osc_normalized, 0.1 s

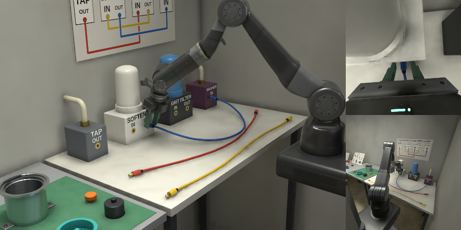R 679 228 60, 34 2 -94, 7 -100 0, 39. Camera -518 1388 640, 65 -70 -31, -74 -67 -3

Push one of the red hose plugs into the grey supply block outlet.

[-0.030, -0.001, 0.042, 0.000, 0.000, 0.000, 0.27]
